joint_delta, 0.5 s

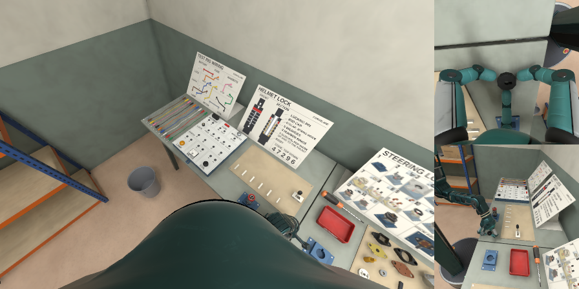R joints 63 -12 106 -13 -57 -159, 197 -273 -2, 0 0 -100, -18 98 0, 40, tips 0 -29 136, 25 14 137, -25 14 136. Torso joints 749. Base. Camera 102 -2 833, 57 -1 -82, -2 -100 0

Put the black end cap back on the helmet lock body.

R500500499500502500487t500507500i493496500m506497500 B500500500
